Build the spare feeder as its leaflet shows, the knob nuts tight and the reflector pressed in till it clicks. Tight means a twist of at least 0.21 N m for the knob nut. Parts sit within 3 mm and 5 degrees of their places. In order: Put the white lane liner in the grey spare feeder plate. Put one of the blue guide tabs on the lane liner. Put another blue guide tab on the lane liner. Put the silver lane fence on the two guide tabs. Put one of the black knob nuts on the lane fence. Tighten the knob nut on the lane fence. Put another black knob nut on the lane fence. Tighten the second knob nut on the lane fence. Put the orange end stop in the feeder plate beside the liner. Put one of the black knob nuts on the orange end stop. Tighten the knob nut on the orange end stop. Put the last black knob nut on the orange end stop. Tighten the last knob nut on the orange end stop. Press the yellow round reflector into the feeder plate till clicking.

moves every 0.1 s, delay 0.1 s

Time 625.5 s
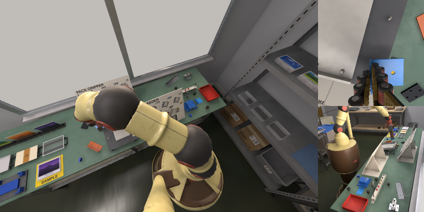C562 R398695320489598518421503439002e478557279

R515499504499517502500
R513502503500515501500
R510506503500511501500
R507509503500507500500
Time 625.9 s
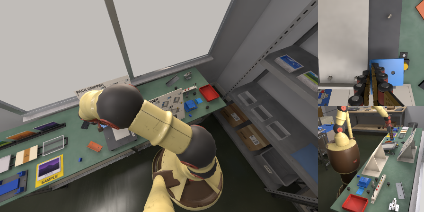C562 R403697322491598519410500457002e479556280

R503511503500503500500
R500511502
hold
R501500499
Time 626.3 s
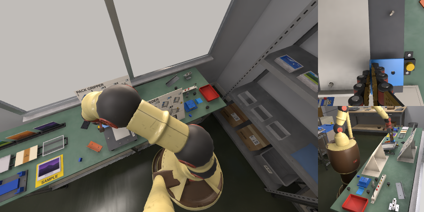C562 R403701323492598519408501460002e478559281

hold
hold
R500499499500501501500
R500501499
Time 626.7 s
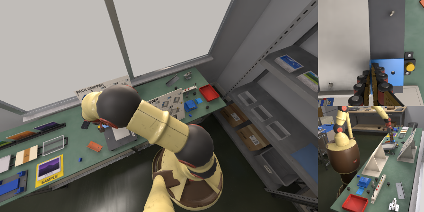C562 R403701323492598519408500460002e477559281

R500501499
R500501499
R500500499
hold
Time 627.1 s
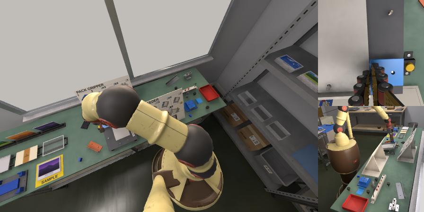C562 R403703323491598519408500460002e477560281

hold
R501498499
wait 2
R501499500
R502501501
R501503501
R501504500
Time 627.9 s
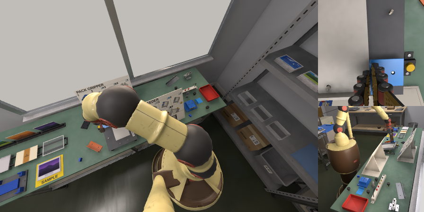C562 R403704323491598519408500460002e476561282

R500504500
R501504500
R501503500
R501502500
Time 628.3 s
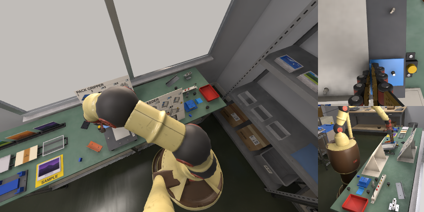C562 R403706323492598519408500461002e475562282

R501501499
R501500499
R501499499
hold
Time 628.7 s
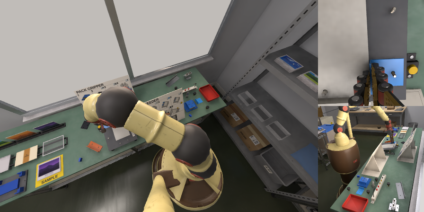C562 R403707323491598519408500460002e475563282

hold
R501498499500500500514
R501498499500500500513
hold
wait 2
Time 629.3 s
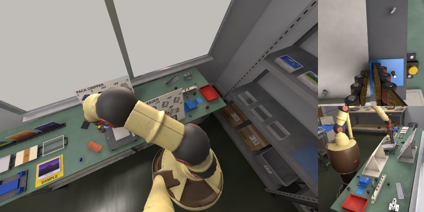C562 R403707323491598519408500460018e475563282

hold
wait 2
R502491498
R503484496
R504474494
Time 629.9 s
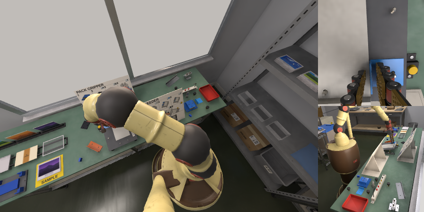C562 R403705323491598519408500460019e477561281

R506469493
R516466491499500499500
R530469488497500498500
R541477486496500498500
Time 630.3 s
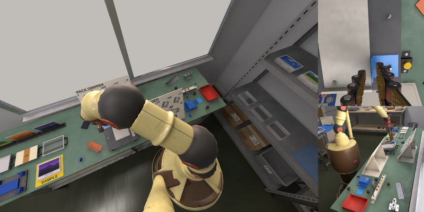C562 R408693320492598519408500460019e485551278

R548485485496500498500
R550490486496500498500
R549489488496500497500
R549488489496500497500
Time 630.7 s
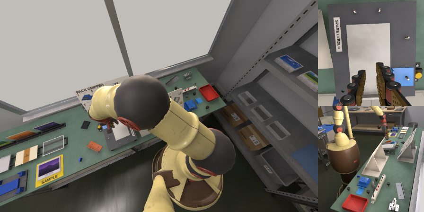C562 R426687314493599513408499460019e498542274

R550488489496500497500
R551488493496500497500
R552490498495500497500
R553493503495500497500
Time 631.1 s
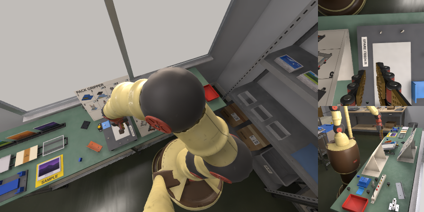C562 R446683311496600508408500460019e512536272

R554495507496500497500
R553496512497500498500
R552497516497500498500
R550498519
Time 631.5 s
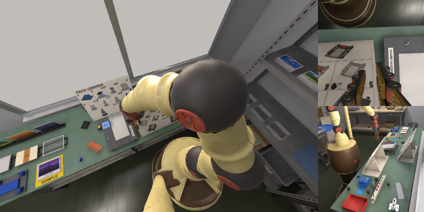C562 R468681315498600502408499460019e523532271

R548499520
R548499520
R547498521
R548498521
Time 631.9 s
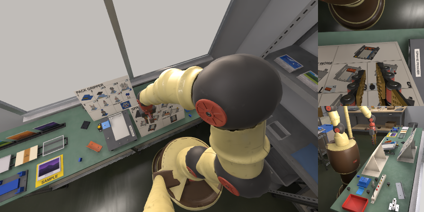C562 R488681323499600500408499460019e531531271

R549498522
R549500521
R549500521
R550500520
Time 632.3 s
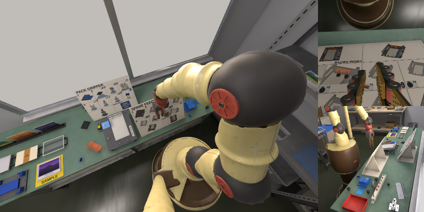C562 R510681333498600500408498460019e536531273

R551500520
R552501520
R552501521
R550501522
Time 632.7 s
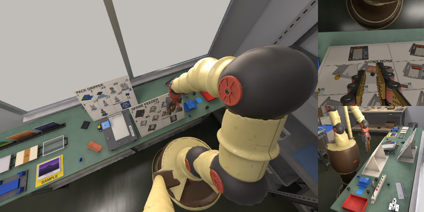C562 R528682340498600500408498460019e542531277

R548499524
R548499525
R548499525
R547502524
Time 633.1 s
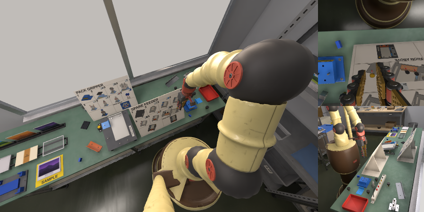C562 R550682351498600500408499460019e547533284

R546505524
R544509525
R541512526
R538516528
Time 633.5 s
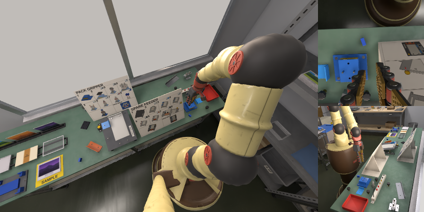C562 R566685360498600500408499460019e554538295

R536520530
R535522532
R533523534
R532525534
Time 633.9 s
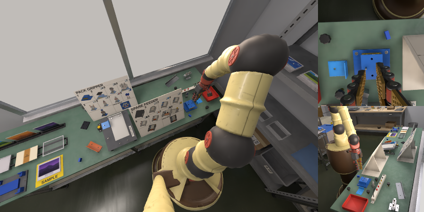C562 R580694373499600500408499460019e563547309

R529527532
R521529524
R512530514
R505529505
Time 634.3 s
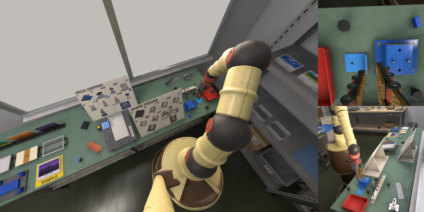C562 R590706384499600500408499460019e569559320

R501526501
R499520500
R499514500
R499506499
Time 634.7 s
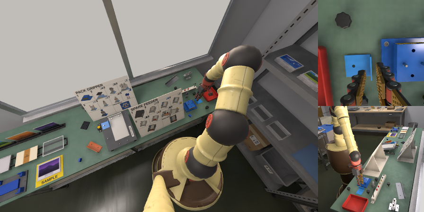C562 R591716386499600500408500460019e571565325

Re502502509
R500498499
hold
hold
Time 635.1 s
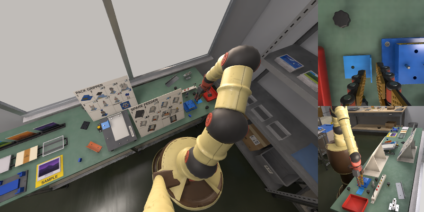C562 R591717386500600501408500460019e571565326

R499502499
R499506499
R499511499
R499514499
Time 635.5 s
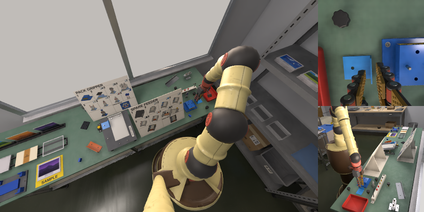C562 R591720386500600501408500460019e571567327

R499514499
R500512499
R500509499
R500505499
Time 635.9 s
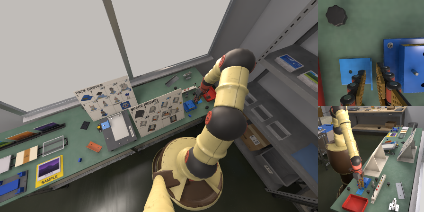C562 R591726386500600501408500460019e572571330

R499502499
hold
hold
R500498499500500500481
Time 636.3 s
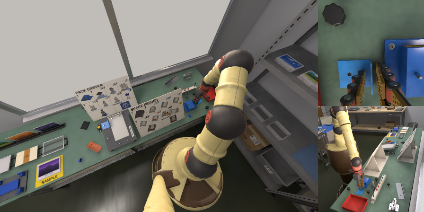C562 R591727386500600501408500460019e572571330

hold
hold
R499498499
hold
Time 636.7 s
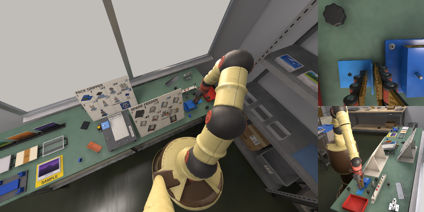C562 R591727386499600501408500460005e572571330

hold
hold
hold
hold
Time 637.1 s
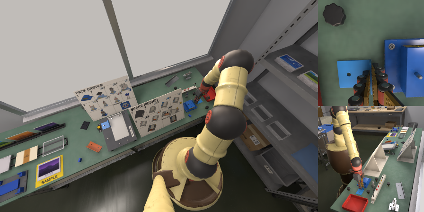C562 R591727386499600501408500460002e572571330

hold
hold
hold
R498498499
R497498499
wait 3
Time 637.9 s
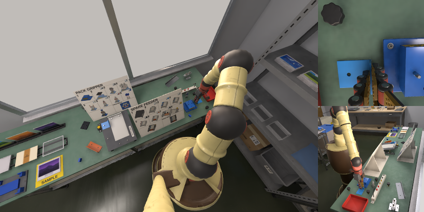C562 R591727386499600501408500460002e572571330

R500491499
R500482499
R500472499
R499466497
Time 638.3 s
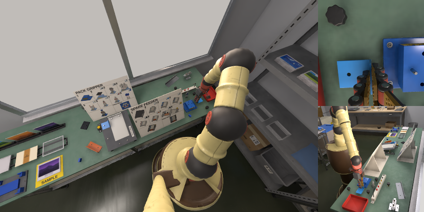C562 R591721386500600501408500460002e571567327

R498458496500499500500
R495453493500497500500
R491454486500490500500
R487459478500484500500
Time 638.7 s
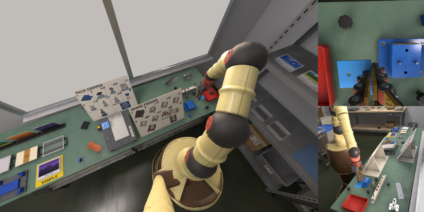C562 R589704383500600502411501454002e567554317

R483466473500481500500
R480471470500481501500
R478474466500481501500
R478475465501481500500
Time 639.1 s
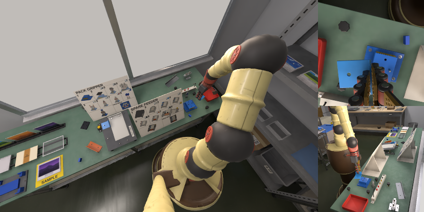C562 R580690369499600503429502429002e561543303

R477476466501481500500
R475477468500480500500
R472479469500480501500
R470481470501481501500
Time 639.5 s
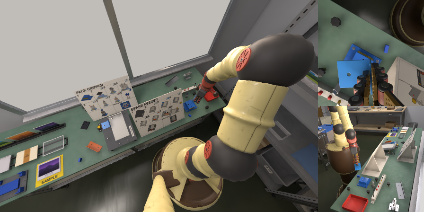C562 R571682358499600504449503414002e555535288

R469484471501481500500
R467487472501481500500
R463490473501481500500
R460493475501480501500
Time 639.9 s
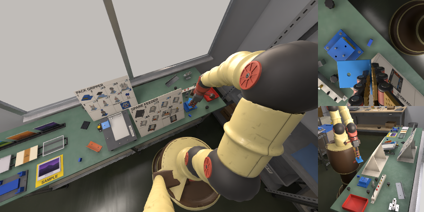C562 R557676346498600506474506404002e548530273

R459495477501480501500
R458497478501481500500e492496483
R458498479501481500500e493496485
R457498481501480501500e494498487
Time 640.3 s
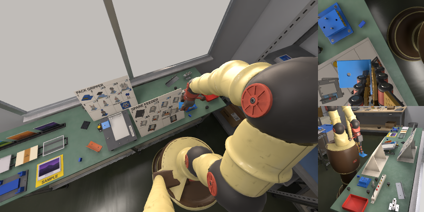C562 R540676338498600508502508400002e545528264

R457498482501480501500e496499488
R458497483502481501500e496499489
R459498482502481500500e497499491
R458499481501481500500e497500493
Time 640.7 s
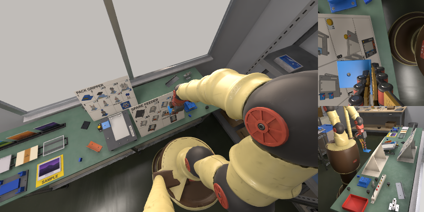C562 R522676331497599510530510405002e543528259

R458499479501480501500e497500495
R459498477501480501500
R460498478501481500500
R460498480501481500500
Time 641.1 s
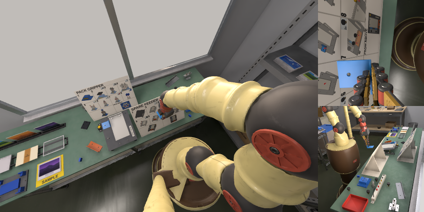C562 R505675322496599511556511418002e543528256

R458498481501481500500
R457499481501481500500
R457500480501480500500
R458501480502480500500
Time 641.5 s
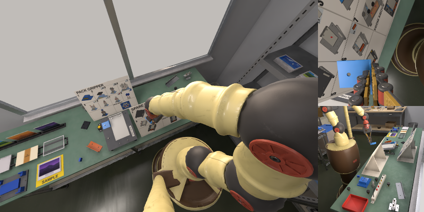C562 R485675313495599513579512439002e539528258

R458500480502481500500
R457499480501481499500
R457500482501481499500
R457503484501481499500
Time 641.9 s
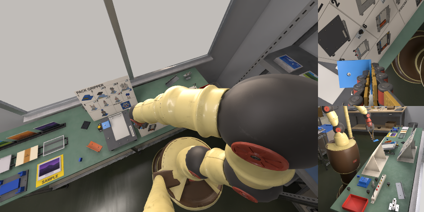C562 R467676306495599514592510463002e531529261

R457505485502480499500
R456506485502480499500
R456509487502481499500
R456512489502481499500
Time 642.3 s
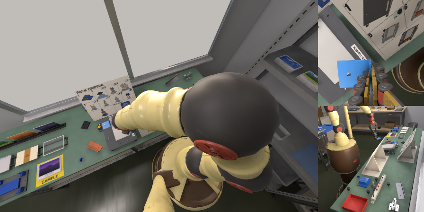C562 R451679301494599516599508487002e519532263

R457515491502481499500
R458517492502481498500
R459518493502481498500
R459519494503481499500
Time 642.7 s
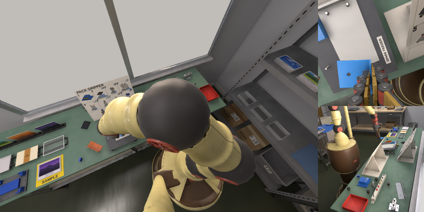C562 R434686298494598517599504515002e503538266

R460520495503481499500
R462521496502482498500
R467523497501487499500
R474525499501494500500
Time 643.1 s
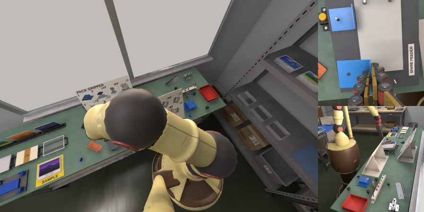C562 R418696297493598518592500538002e488547267

R484525501501498501500
R492524503
R498520503
R500514501
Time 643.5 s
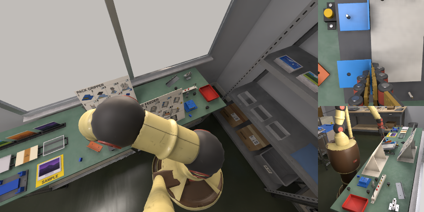C562 R414706298493598518592499540002e480554269

R500506500500500501500
hold
hold
hold
hold
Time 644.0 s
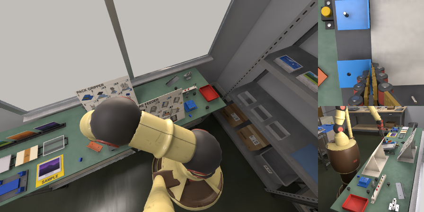C562 R413708298492598518592500540002e479556270

hold
R502498500
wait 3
R501499499
R501501499
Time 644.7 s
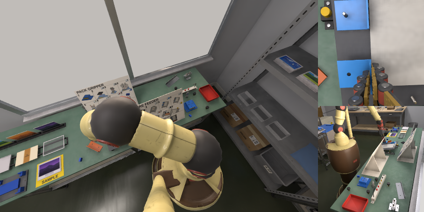C562 R414708299492598518592500540002e479556270

R500502499
R500503500
R500504500
R501506500
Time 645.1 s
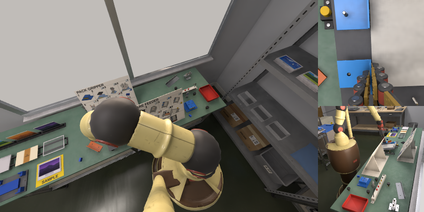C562 R413710299492598518592500540002e478557270

R501505501
R501504501
R501503500
R501502500
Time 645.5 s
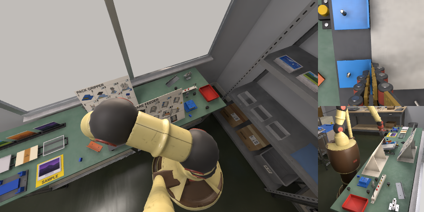C562 R413713299492598518592500540002e476559271

R500500500
hold
hold
R501498499
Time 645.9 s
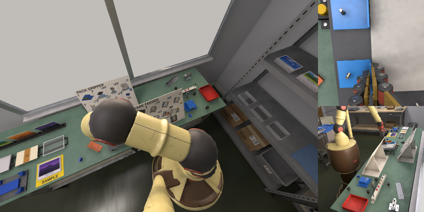C562 R413714299492598518592500540002e476559271

hold
hold
R501498499500500500514
R501498500500500500513
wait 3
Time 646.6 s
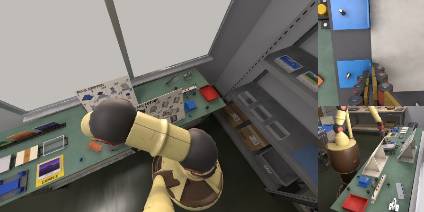C562 R413713300492598518592500540009e476559271

hold
hold
hold
R501499499
hold
